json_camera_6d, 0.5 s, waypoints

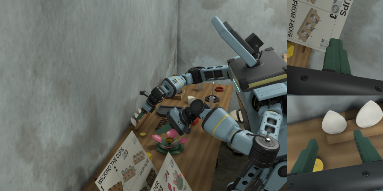R -24 131 2177, -54 69 49, 30 -38 87, 61. L 70 160 1509, -80 49 34, -58 -77 -26, 0. Base. Camera 1096, -2 -92 -40
{"right": {"position": [-0.024, 0.131, 2.177], "rotation": [-0.783, -0.622, 0.004, 0.305, -0.378, 0.874], "gripper": 0.061}, "left": {"position": [0.070, 0.160, 1.509], "rotation": [-0.136, 0.408, -0.903, -0.582, -0.770, -0.261], "gripper": 0.000}, "base": [0.000, 0.000, 0.000]}

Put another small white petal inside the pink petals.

{"right": {"position": [-0.057, 0.168, 2.205], "rotation": [-0.783, -0.622, 0.004, 0.305, -0.378, 0.874], "gripper": 0.061}, "left": {"position": [0.070, 0.160, 1.509], "rotation": [-0.136, 0.408, -0.903, -0.582, -0.770, -0.261], "gripper": 0.000}, "base": [0.000, 0.000, 0.000]}
